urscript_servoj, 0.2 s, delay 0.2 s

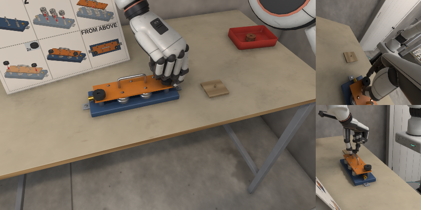R joints -19 51 57 -61 139 115, 622 142 75, 0 0 -100, -86 -52 0, 21, tips 20 37 177, 22 94 178, 9 64 90, -14 60 80, -31 59 73. Torso joints 465. Camera 139 359 507, 65 -25 -72, -36 -93 0
servoj([-0.3322, 0.8936, 0.9910, -1.0635, 2.4255, 2.0000])
rq_move(216)
set_thumb([0.020, 0.037, 0.177])
set_index([0.022, 0.094, 0.178])
set_middle([0.009, 0.064, 0.090])
set_ring([-0.014, 0.060, 0.080])
set_little([-0.031, 0.059, 0.073])
set_torso([0.465])

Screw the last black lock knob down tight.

servoj([-0.3323, 0.8939, 0.9909, -1.0644, 2.4251, 1.9990])
rq_move(206)
set_thumb([0.021, 0.033, 0.177])
set_index([0.022, 0.098, 0.178])
set_middle([0.009, 0.061, 0.103])
set_ring([-0.014, 0.058, 0.088])
set_little([-0.030, 0.056, 0.082])
